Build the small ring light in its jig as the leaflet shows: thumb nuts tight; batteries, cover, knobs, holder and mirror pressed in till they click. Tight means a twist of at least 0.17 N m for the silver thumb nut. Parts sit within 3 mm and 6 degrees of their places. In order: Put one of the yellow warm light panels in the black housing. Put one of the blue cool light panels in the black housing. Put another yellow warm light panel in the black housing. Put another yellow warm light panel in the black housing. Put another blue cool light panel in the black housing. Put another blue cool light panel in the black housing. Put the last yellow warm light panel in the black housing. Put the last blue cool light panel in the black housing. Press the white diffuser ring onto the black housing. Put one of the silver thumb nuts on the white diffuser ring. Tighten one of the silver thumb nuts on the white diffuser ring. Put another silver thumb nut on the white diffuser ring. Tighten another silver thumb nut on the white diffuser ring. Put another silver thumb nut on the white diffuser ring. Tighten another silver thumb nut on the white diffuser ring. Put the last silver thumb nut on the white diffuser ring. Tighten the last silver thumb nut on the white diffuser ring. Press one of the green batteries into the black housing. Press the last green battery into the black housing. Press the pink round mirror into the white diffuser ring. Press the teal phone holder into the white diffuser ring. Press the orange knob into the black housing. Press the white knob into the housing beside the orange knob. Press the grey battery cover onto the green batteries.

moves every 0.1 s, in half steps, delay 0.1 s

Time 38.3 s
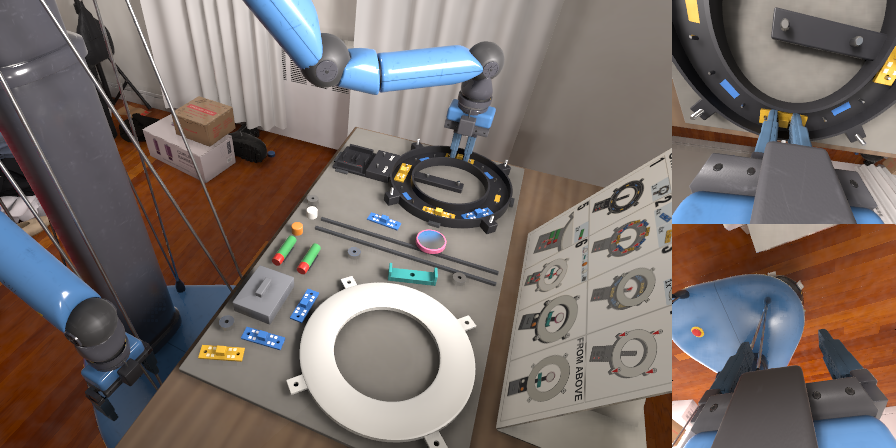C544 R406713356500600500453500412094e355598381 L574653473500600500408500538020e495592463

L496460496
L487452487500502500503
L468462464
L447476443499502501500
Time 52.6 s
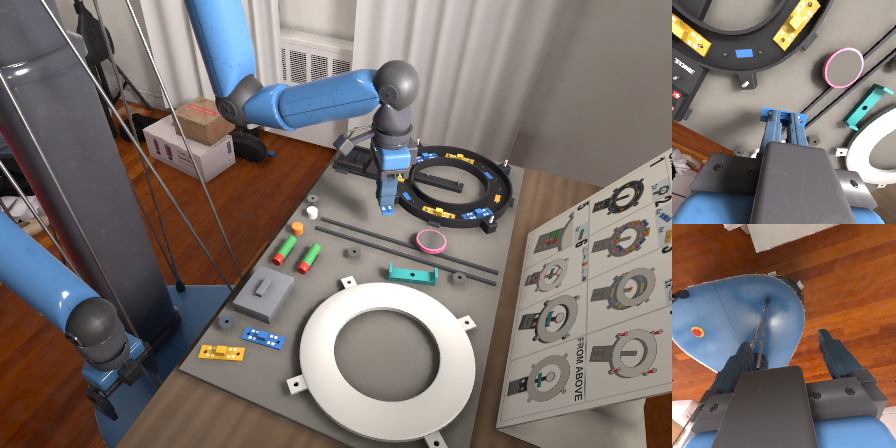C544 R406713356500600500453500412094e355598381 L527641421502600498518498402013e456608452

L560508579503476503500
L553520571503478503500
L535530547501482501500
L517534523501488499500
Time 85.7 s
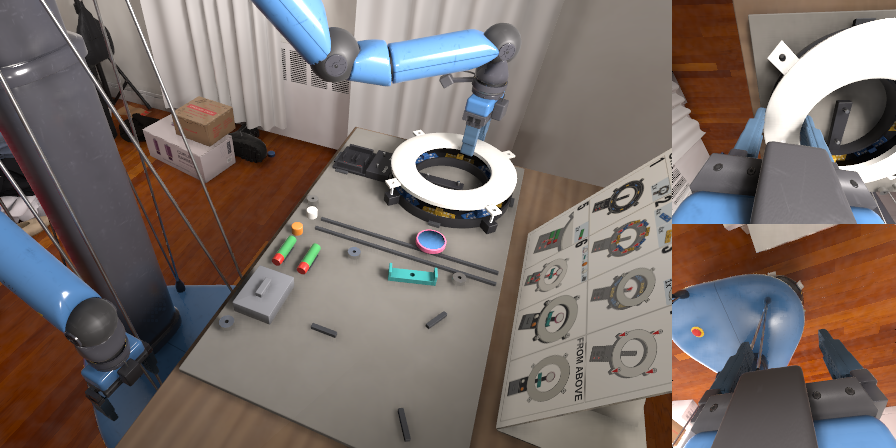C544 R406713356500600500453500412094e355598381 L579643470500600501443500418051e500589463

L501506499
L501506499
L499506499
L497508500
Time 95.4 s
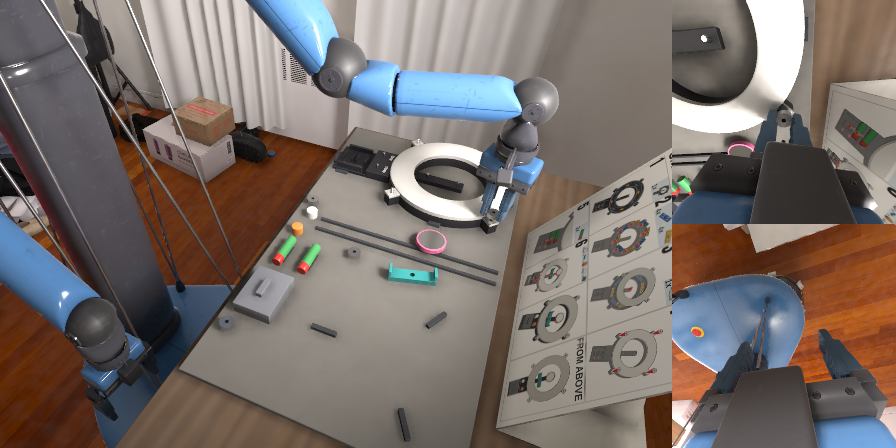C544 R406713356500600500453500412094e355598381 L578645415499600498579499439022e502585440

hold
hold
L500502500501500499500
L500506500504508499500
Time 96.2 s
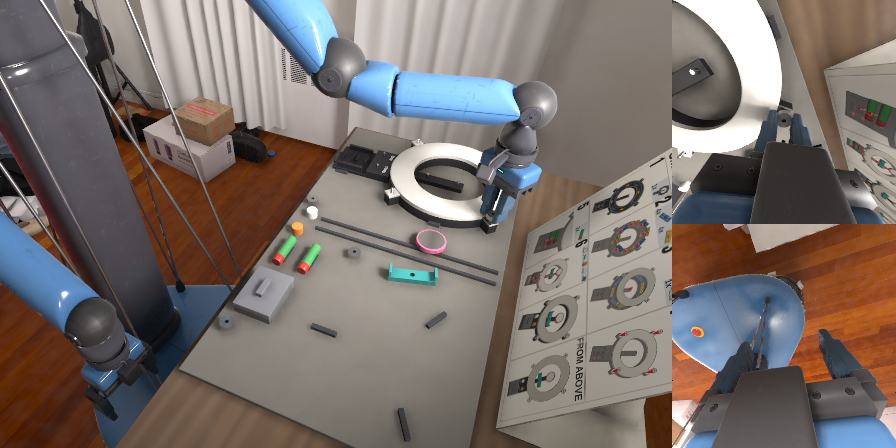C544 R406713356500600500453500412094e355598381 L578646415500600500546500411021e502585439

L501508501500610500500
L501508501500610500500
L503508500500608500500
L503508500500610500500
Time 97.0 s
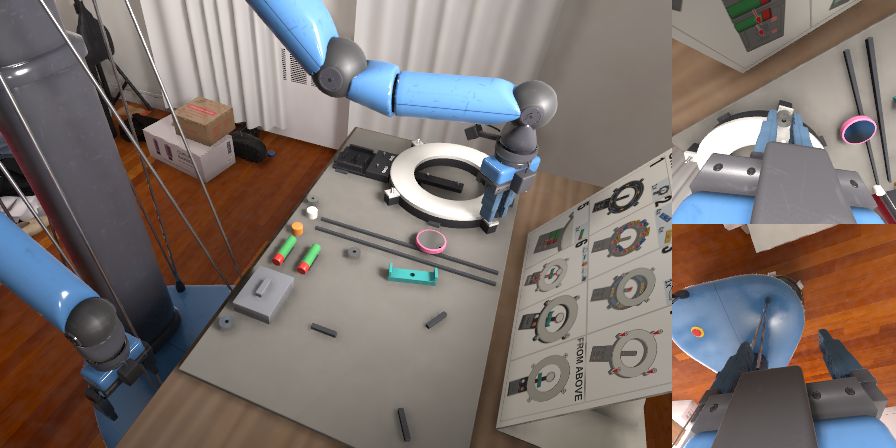C544 R406713356500600500453500412094e355598381 L578646416500600500408500461021e502585439

L503506497500610500500
L503506497500610500500
L503506497500610500500
L501506499500610500500
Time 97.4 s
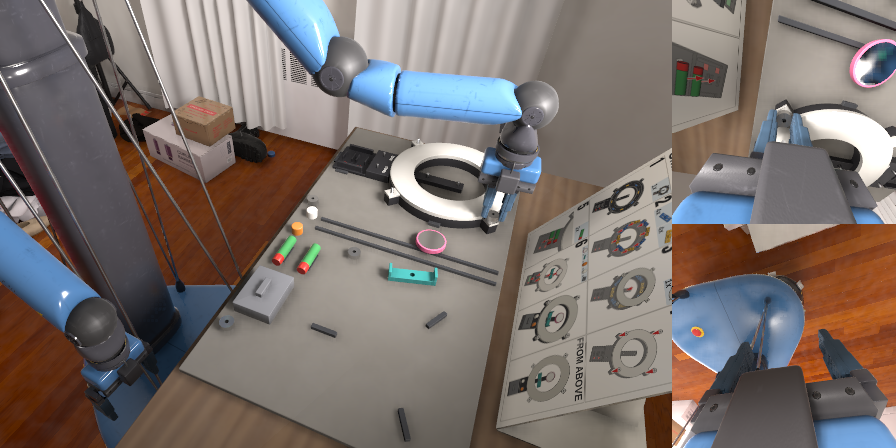C544 R406713356500600500453500412094e355598381 L578646416500600500409500541021e502585439

L501506499499608499500
L501506499500608500500
L500506497500610500500
L501506499500602500514
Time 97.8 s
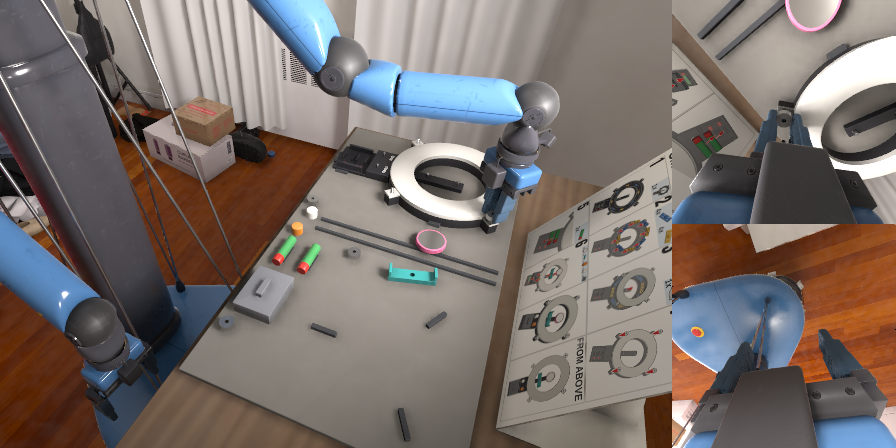C544 R406713356500600500453500412094e355598381 L579646415500600501468499595021e503584439

L501506499500564500507
hold
hold
hold
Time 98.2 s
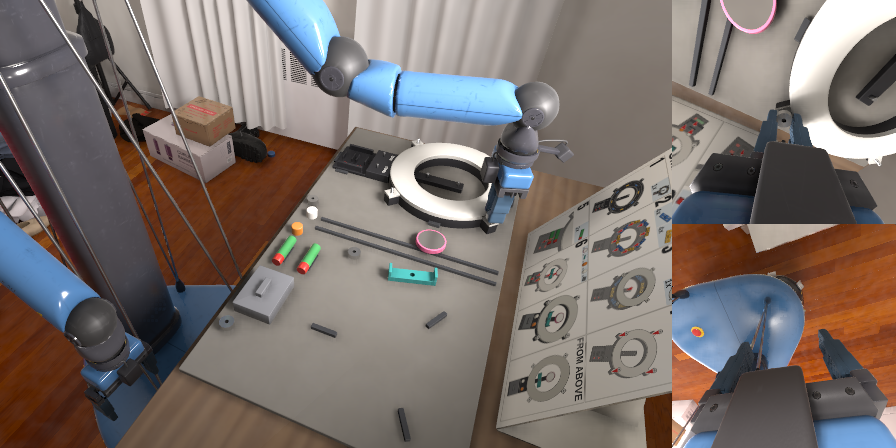C544 R406713356500600500453500412094e355598381 L579646415500600501506499600025e503584439

L500502500
L499498501500494500505
L499498501500456500500
L500498500499414499500
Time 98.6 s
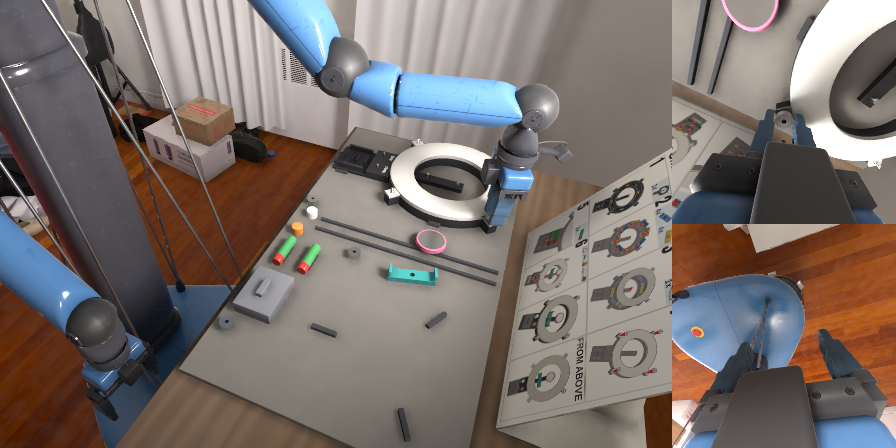C544 R406713356500600500453500412094e355598381 L579647415500600501500499600028e502585439

L500500500499396499500
L500500500500392500500
L499500501500392500500
L499498501500392500500
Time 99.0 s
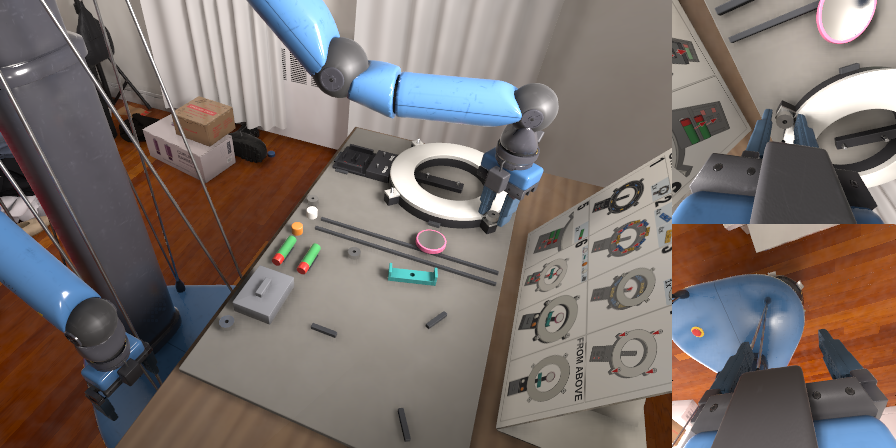C544 R406713356500600500453500412094e355598381 L579647415501600500429500570033e502585439

L499500501499392501500
L500500500500392500500
L499500499500392500500
L499500499500394500500
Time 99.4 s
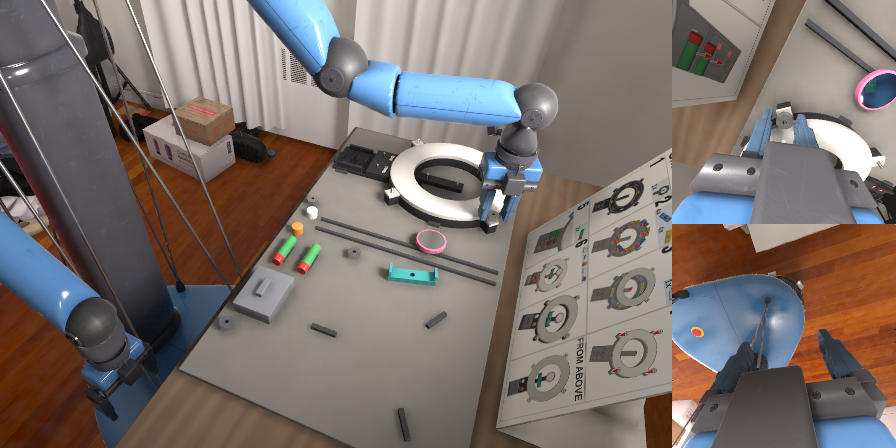C544 R406713356500600500453500412094e355598381 L578647415500600500400500496033e502585439

L499500501500392500500
L499500501500392500500
L499500501500392500500
L500498500500394500500
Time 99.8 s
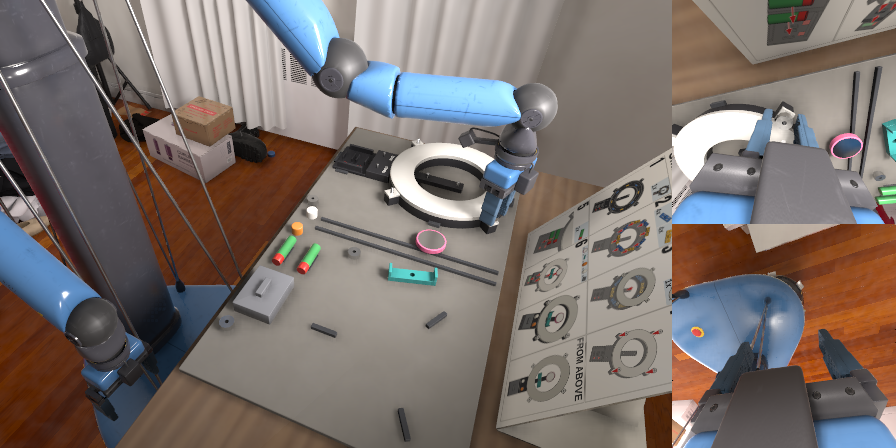C544 R406713356500600500453500412094e355598381 L578647415500600500435500424033e502585439

L499498499500392500500
L499500499500392500500
L499500499500392500500
L501500499500392500500
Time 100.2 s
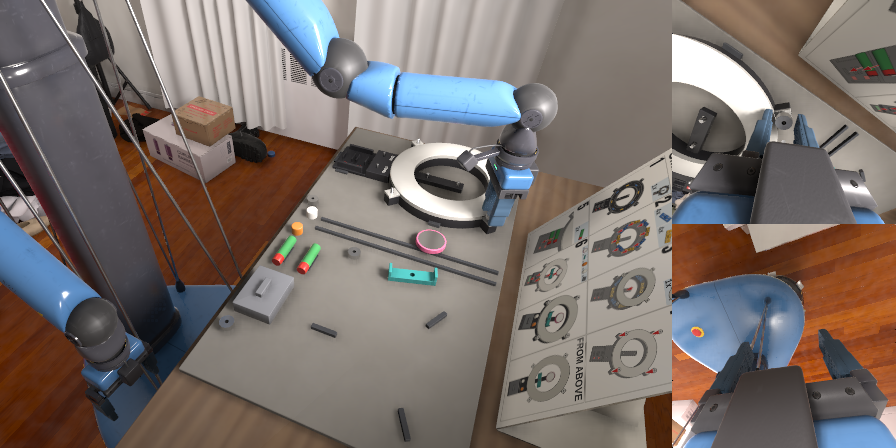C544 R406713356500600500453500412094e355598381 L578647415500600500512501401033e502585439

L501500499499392499500
L500498500499394499500
L500498500500394500500
L500500500500392500500
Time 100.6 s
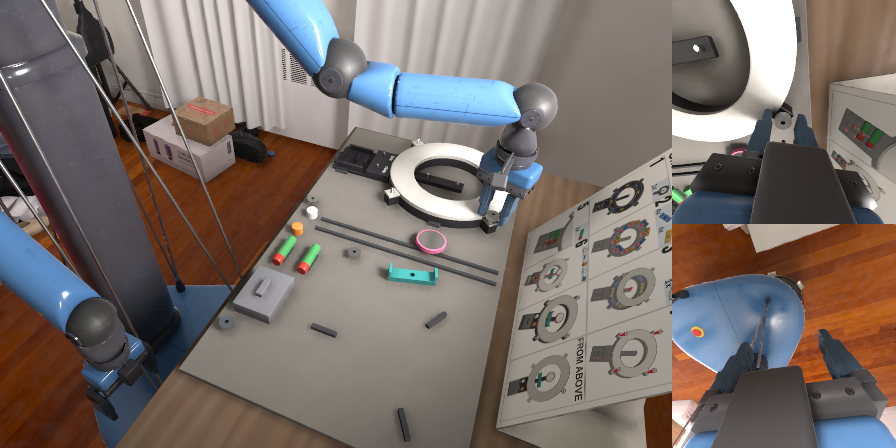C544 R406713356500600500453500412094e355598381 L578647415500600500581500441033e502585439

L500500500500392500500
L500500500500392500500
L500498500500394500500
L500498500500394500467
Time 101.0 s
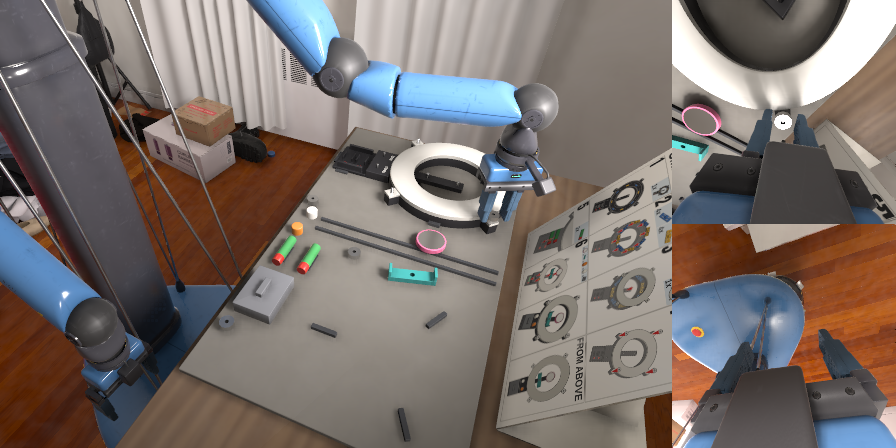C544 R406713356500600500453500412094e355598381 L578647415500600500598500519033e502585439

L500500500500392500500
L500500500500400500500
L500500500500438500500
L500500500500478500500
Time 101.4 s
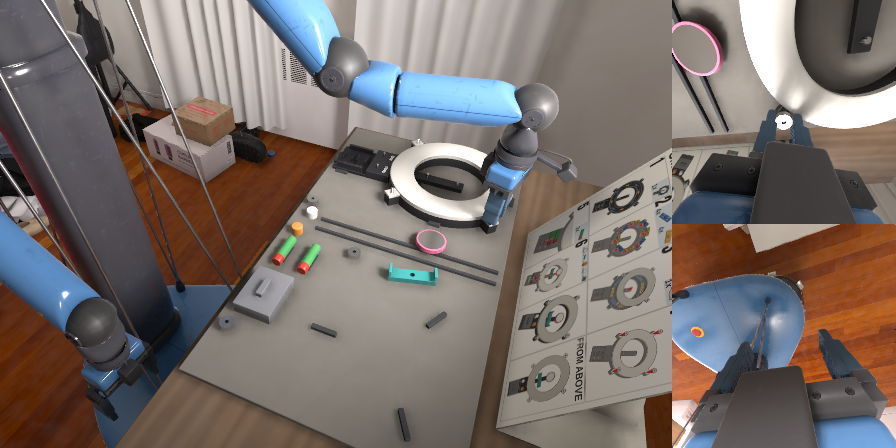C544 R406713356500600500453500412094e355598381 L578647415500600500559500581022e502585439

hold
hold
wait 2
L500500500500546500500
L500500500500592500500
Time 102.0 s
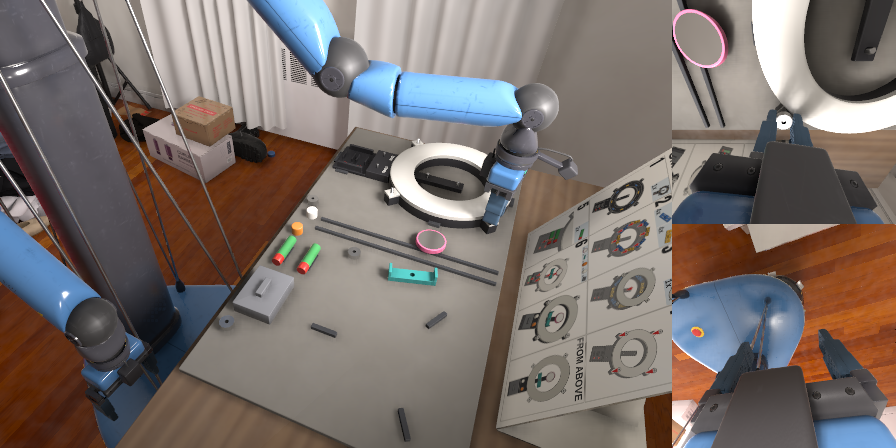C544 R406713356500600500453500412094e355598381 L578647415500600500559500581022e502585439

L500498500499606499500
L500498500499608499500
L500498500500608500500
L500500500500608500500
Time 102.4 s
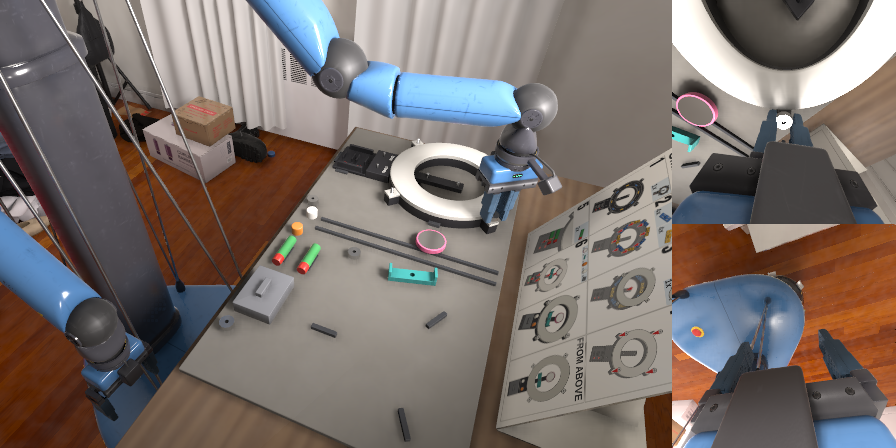C544 R406713356500600500453500412094e355598381 L578647415500600500599500513022e502585439

L500500500500608500500
L500500500500608500500
L500500500500608500500
L501500501500606500500
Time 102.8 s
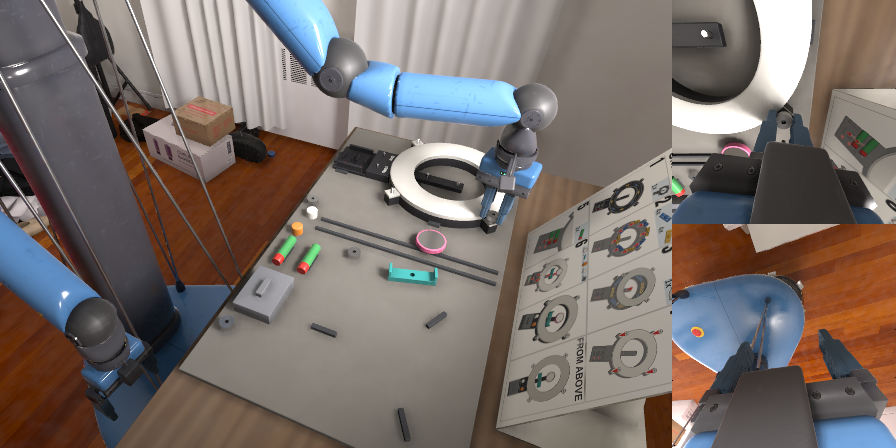C544 R406713356500600500453500412094e355598381 L578647415500600500577500436022e502585439

L501500501500606500500
L501500501500608500500
L501500501500608500500
L501498499500608500500
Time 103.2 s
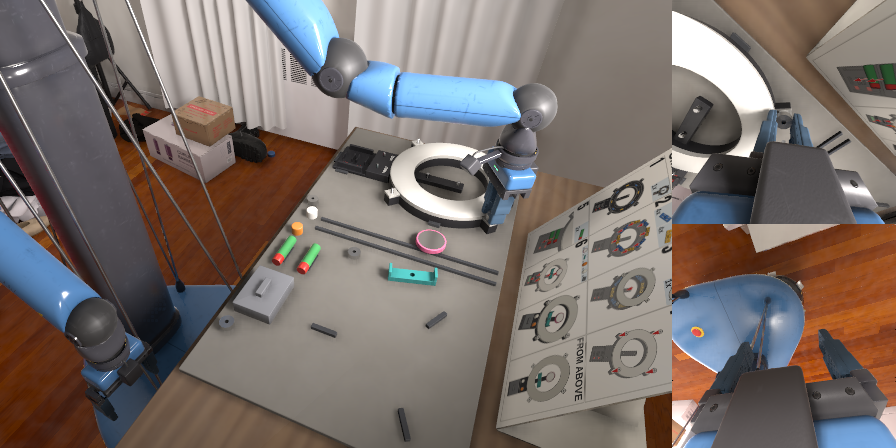C544 R406713356500600500453500412094e355598381 L578647415499600500505500400022e502585439

L501500499500608500500
L501500499500608500500
L501500499499608499500
L501498499499608499500
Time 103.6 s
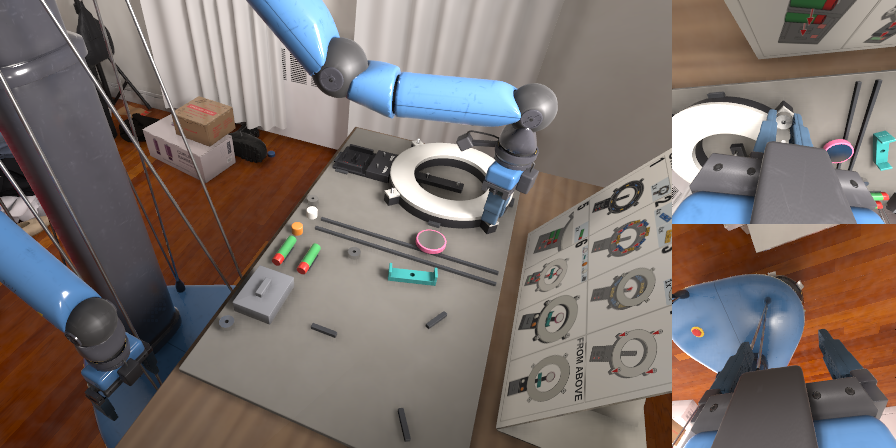C544 R406713356500600500453500412094e355598381 L578647415500600501430500428022e502585439

L501498499500608500500
L500498497500608500500
L500500497500608500500
L500500497500606500500
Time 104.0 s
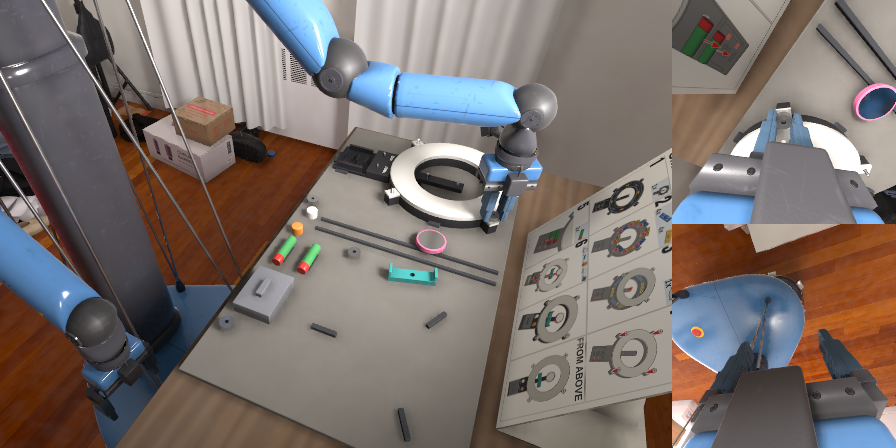C544 R406713356500600500453500412094e355598381 L578647415500600501400500502022e502585439

L500500497500608500500
L500500497499608501500
L499500499499608501500
L499500499500608500500
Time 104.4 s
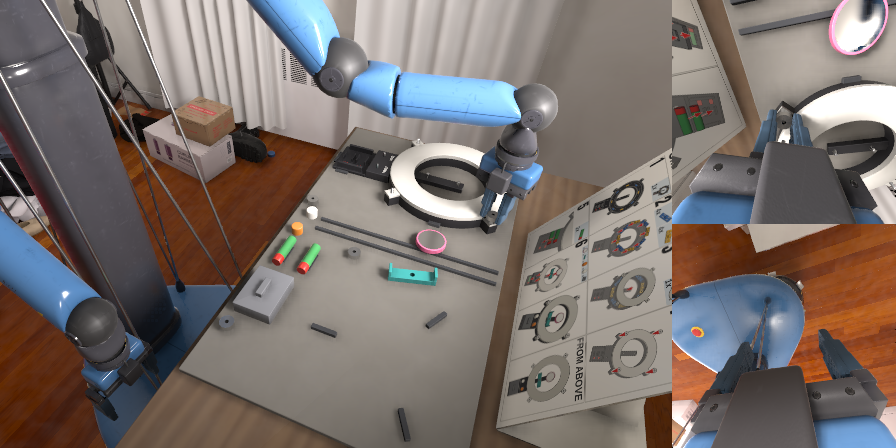C544 R406713356500600500453500412094e355598381 L578647415500600500433500575022e502585439

L500500500500608500500
L500498500500600500515
L500498500500562500507
hold
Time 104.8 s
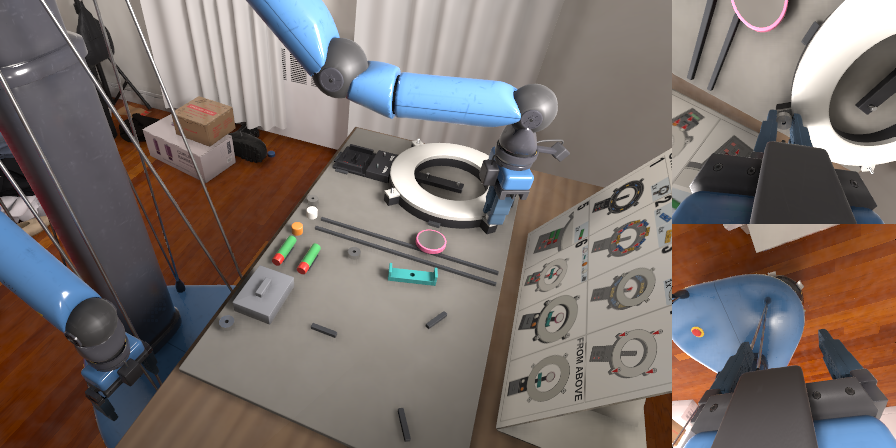C544 R406713356500600500453500412094e355598381 L578647415500600500503500600021e502585439

hold
L500500500500500500500
L500500500
L500500500500492500505
L500500500500454500500
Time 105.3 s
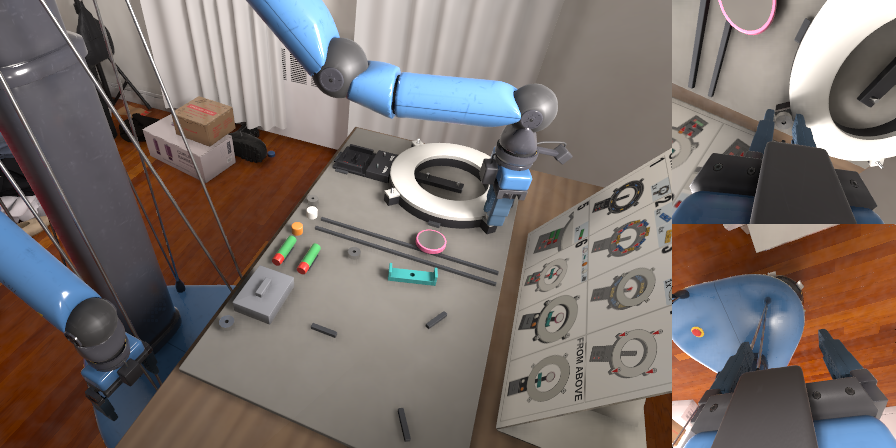C544 R406713356500600500453500412094e355598381 L578647415500600500507500600028e502585439

L499500501500414500500
L499498501500396500500
L499498501500392500500
L500500500500392500500
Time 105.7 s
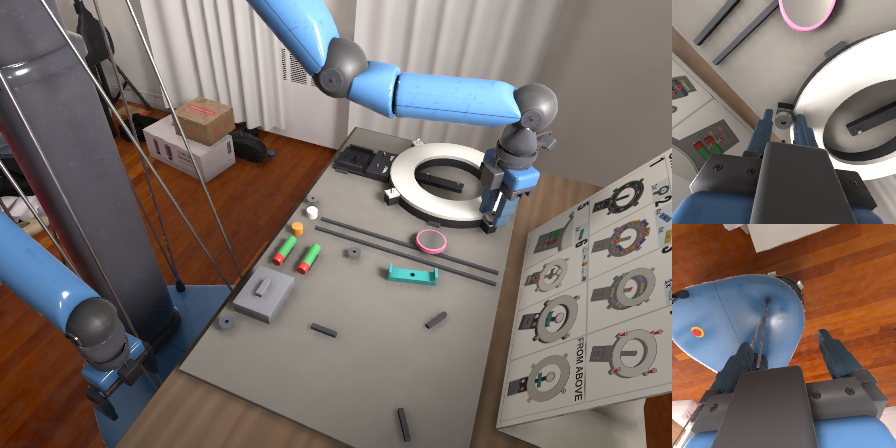C544 R406713356500600500453500412094e355598381 L578647415500600500454500589033e502585439

L500500500500392500500
L500500500500394500500
L500500500500394500500
L499500499500392500500
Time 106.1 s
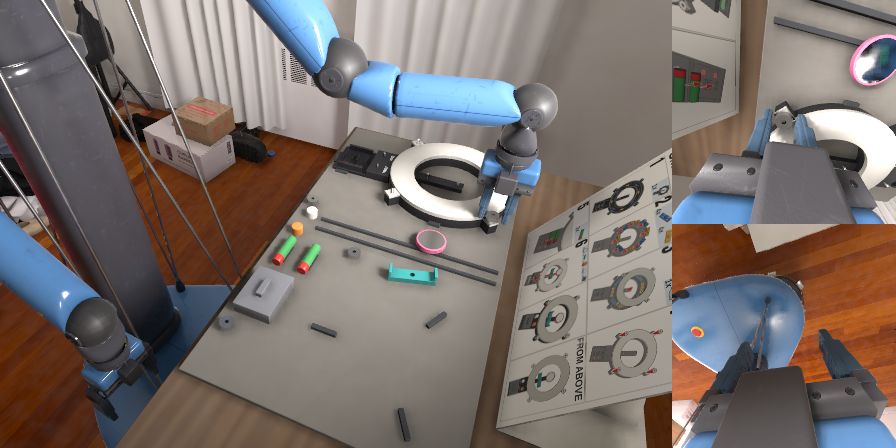C544 R406713356500600500453500412094e355598381 L578647415500600500404500526033e502585439

L499498499500392500500
L500498500500392500500
L500500500500392500500
L500500500500392500500
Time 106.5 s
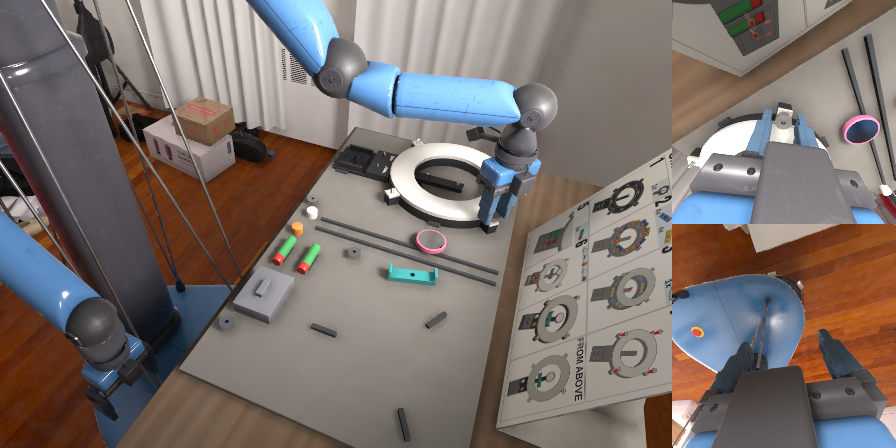C544 R406713356500600500453500412094e355598381 L578647415500600500415500447033e502585439

L500500500500392500500
L500498500500394500500
L500498500500394500500
L500500500500392500500
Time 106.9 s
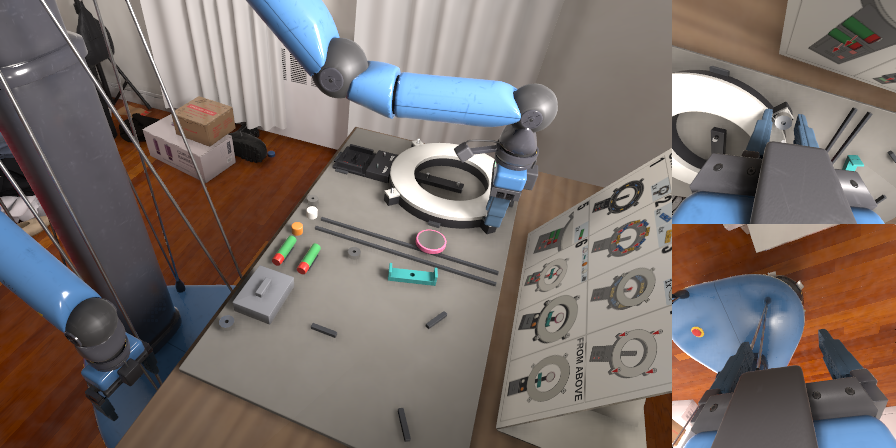C544 R406713356500600500453500412094e355598381 L578647415500600500481500402033e502585439

L500500500500392500500
L500500500500392500500
L500500500499392499500
L500500500499392499500
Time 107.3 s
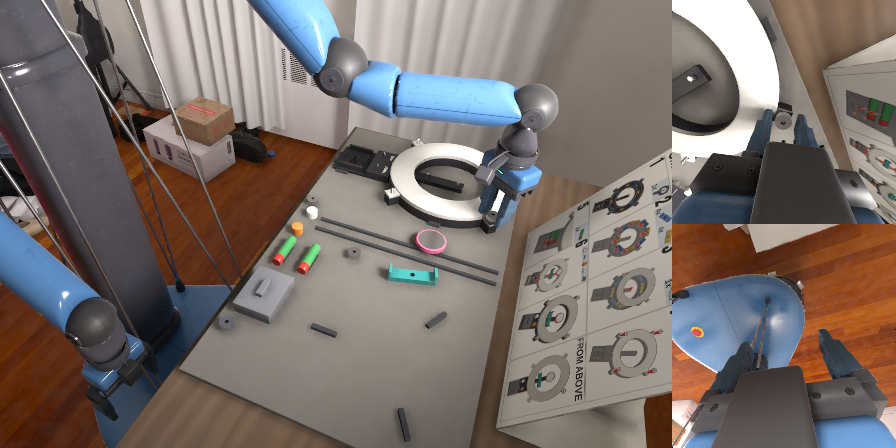C544 R406713356500600500453500412094e355598381 L578647415499600500559501419033e502585439

L500500500500394500500
L500500500500394500500
L500498500500392500500
L500498500500392500500
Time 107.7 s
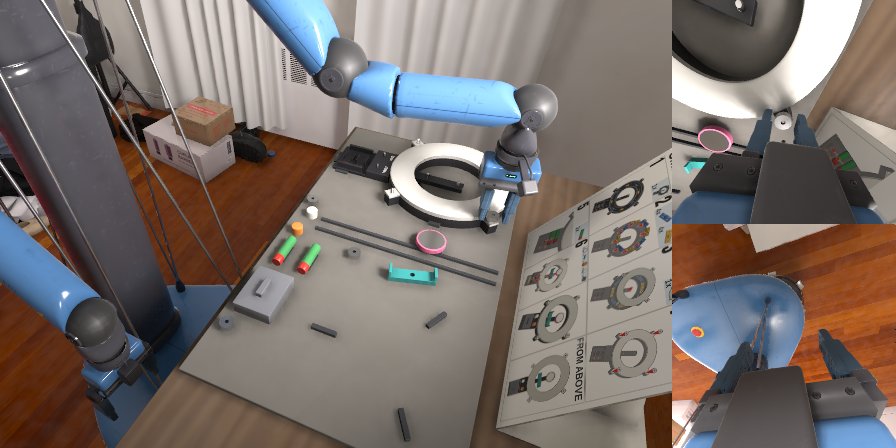C544 R406713356500600500453500412094e355598381 L578647415500600500599500488033e502585439

L500498500500392500467
L500500500500392500500
L500500500500400500500
L500500500500438500500
